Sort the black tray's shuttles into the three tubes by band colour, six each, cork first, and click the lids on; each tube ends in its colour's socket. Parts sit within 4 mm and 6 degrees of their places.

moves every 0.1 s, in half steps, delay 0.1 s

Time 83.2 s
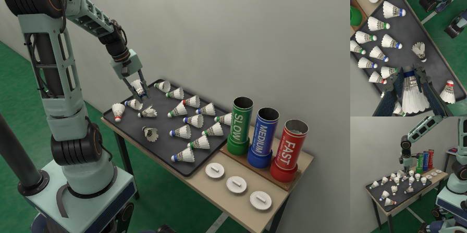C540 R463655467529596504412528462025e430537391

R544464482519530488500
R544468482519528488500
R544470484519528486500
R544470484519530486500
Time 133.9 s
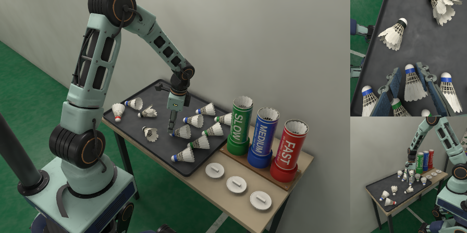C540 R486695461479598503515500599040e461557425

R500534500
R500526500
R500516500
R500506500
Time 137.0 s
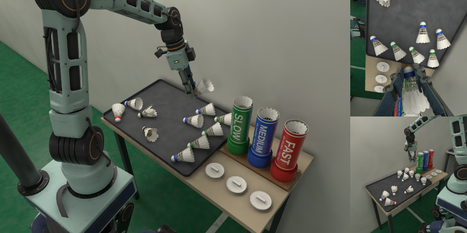C540 R512646457532594489523503597025e438541404

R569458470491504463500
R569464466489504461500
R567470462489504463500
R570474458491504463500
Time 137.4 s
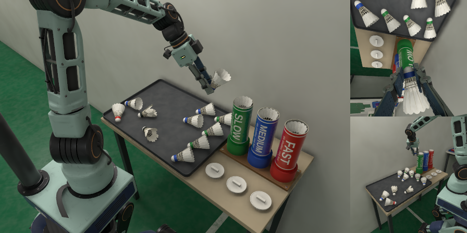C540 R527637450555581482527503596025e436541403

R572478450491504463500
R575480446491504463500
R579488442491504465500
R581496439491504467500e498520550
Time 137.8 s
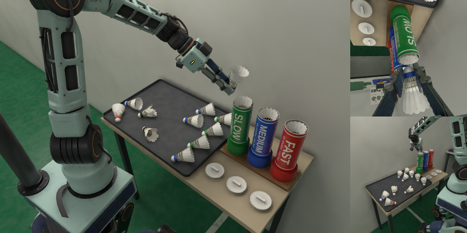C540 R543632439574562475530501595025e436542407

R581504439490502471500
R573512446494502477500
R562524457497502486500
R549532468497500492500
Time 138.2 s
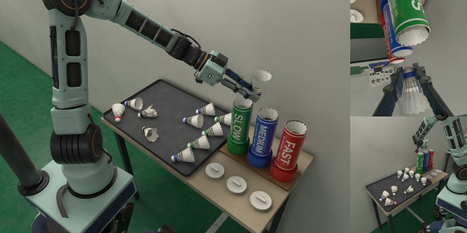C540 R560633427584546471533500594025e438548420

R534538479498500496500
R519538486
R507528493
R502518496
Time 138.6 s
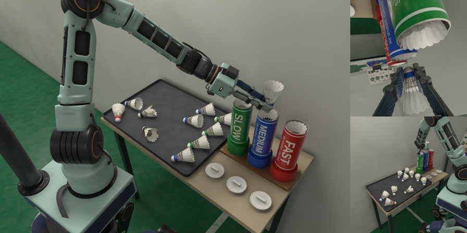C540 R566640423585543470533500594025e441554429

hold
R500504500500500500540
R500502500500500500540
R500500500500500500540
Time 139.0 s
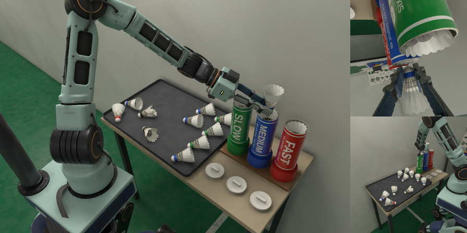C540 R566642423585543470533500594029e441555430

R500500500500500500540
R500500500500500500530
hold
hold
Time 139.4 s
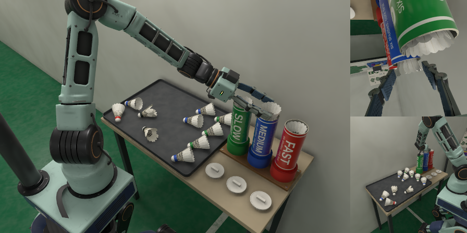C540 R566642423585543470533500594076e442555430

hold
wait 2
R498494500
R498486500
R498476502
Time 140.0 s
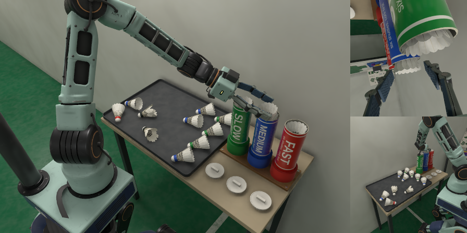C540 R566641423585543470533500594076e441554428

R493468507
R483462517502500504500
R470462528503500508500
R454470540507502515500
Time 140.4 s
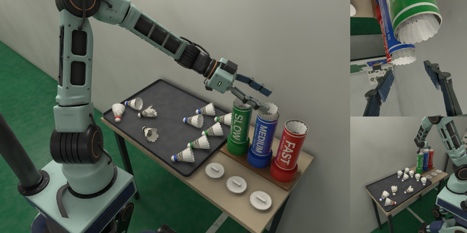C540 R562633426584546471533500594076e439548420

R441480555508502521500
R433494561510502527500
R430506564512502529464
R433514563513504533500
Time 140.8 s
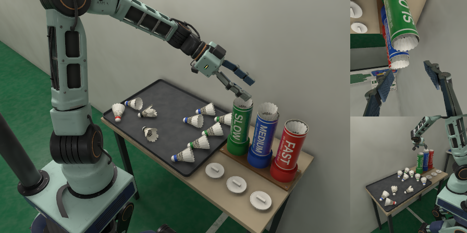C540 R548631439574563474534499594076e437543410

R435520561513504535500
R439524557513502533500
R441526555513502533500
R445528552515502535500
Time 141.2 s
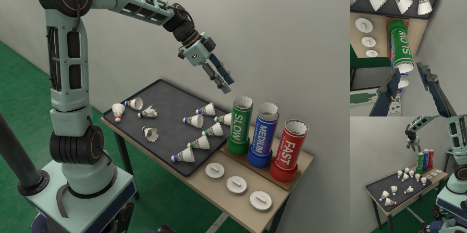C540 R535635451555581480536499593040e439543409

R445532552515502535500
R448536548515502533500
R448540548513502535500
R450542546513504535500
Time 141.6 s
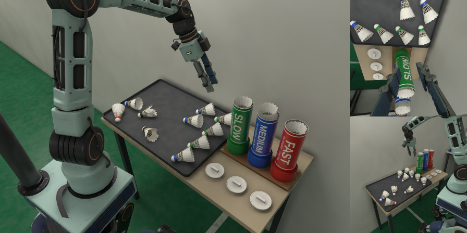C540 R523643462532594488538499593040e443545412

R452546546515504533500
R452552544515502533500
R452558544513502533500
R454566544513502533500
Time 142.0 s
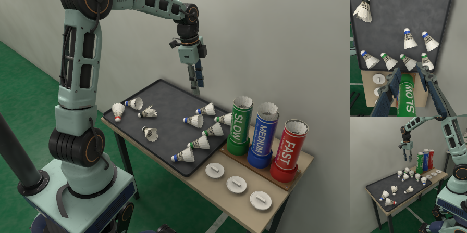C540 R512653472508600497540499592040e450548417

R452576542515502533500
R461584535514502529500
R468592527512502525500
R478592518508502519500
